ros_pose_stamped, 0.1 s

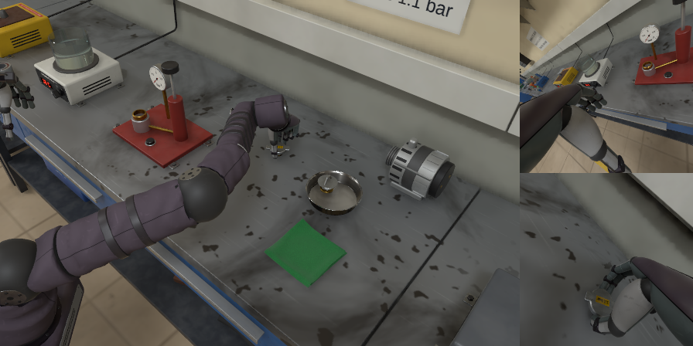R 595 -715 27, 6 -2 -100, 93 -37 6, 45, tips 15 9 140, 24 70 141, 6 69 140, -9 34 63, -22 33 56. L 485 -68 234, 0 0 -100, -100 0 0, 114, tips 15 24 137, 21 -109 141, 4 -109 141, -13 -110 136, -28 -111 118. Camera -406 -609 856, 73 -4 -68, -5 -100 0
right_pose: {position: {x: 0.5954, y: -0.7150, z: 0.0266}, orientation: {x: 0.827, y: 0.562, z: 0.018, w: 0.027}}
right_gripper: {position: 0.0455}
right_thumb: {thumb_x: 0.0150, thumb_y: 0.0095, thumb_z: 0.1396}
right_index: {index_x: 0.0236, index_y: 0.0705, index_z: 0.1407}
right_middle: {middle_x: 0.0061, middle_y: 0.0695, middle_z: 0.1404}
right_ring: {ring_x: -0.0088, ring_y: 0.0335, ring_z: 0.0629}
right_little: {little_x: -0.0222, little_y: 0.0331, little_z: 0.0561}
left_pose: {position: {x: 0.4848, y: -0.0682, z: 0.2338}, orientation: {x: -0.707, y: 0.707, z: 0.001, w: 0.000}}
left_gripper: {position: 0.1142}
left_thumb: {thumb_x: 0.0150, thumb_y: 0.0244, thumb_z: 0.1374}
left_index: {index_x: 0.0211, index_y: -0.1092, index_z: 0.1406}
left_middle: {middle_x: 0.0040, middle_y: -0.1093, middle_z: 0.1405}
left_ring: {ring_x: -0.0125, ring_y: -0.1100, ring_z: 0.1359}
left_little: {little_x: -0.0281, little_y: -0.1111, little_z: 0.1181}

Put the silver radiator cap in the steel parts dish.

right_pose: {position: {x: 0.5891, y: -0.7199, z: 0.0641}, orientation: {x: 0.827, y: 0.561, z: 0.018, w: 0.027}}
right_gripper: {position: 0.0305}
right_thumb: {thumb_x: 0.0152, thumb_y: 0.0192, thumb_z: 0.1387}
right_index: {index_x: 0.0227, index_y: 0.0640, index_z: 0.1394}
right_middle: {middle_x: 0.0061, middle_y: 0.0639, middle_z: 0.1387}
right_ring: {ring_x: -0.0088, ring_y: 0.0345, ring_z: 0.0601}
right_little: {little_x: -0.0223, little_y: 0.0342, little_z: 0.0536}
left_pose: {position: {x: 0.4846, y: -0.0680, z: 0.2338}, orientation: {x: -0.707, y: 0.707, z: 0.001, w: 0.000}}
